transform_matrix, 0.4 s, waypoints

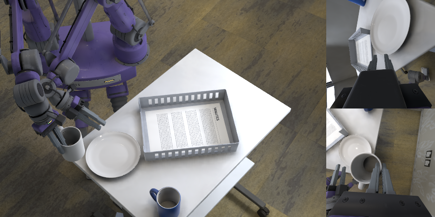R 527 -92 985, 22 22 -95, 71 -71 0, 7. L 353 21 849, 33 72 -61, 1 -65 -76, 21. Camera 1371 132 2225, -61 7 -79, 15 99 -2
right matrix: 0.672 0.708 0.218 0.527 0.673 -0.706 0.221 -0.092 0.311 -0.001 -0.951 0.985; gripper: 0.007
left matrix: 0.944 0.007 0.329 0.353 -0.244 -0.653 0.717 0.021 0.220 -0.757 -0.615 0.849; gripper: 0.021

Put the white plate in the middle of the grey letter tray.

right matrix: 0.672 0.708 0.216 0.526 0.672 -0.706 0.223 -0.092 0.311 -0.005 -0.950 0.986; gripper: 0.000
left matrix: 0.858 -0.181 0.480 0.357 -0.502 -0.489 0.714 -0.034 0.105 -0.853 -0.511 0.841
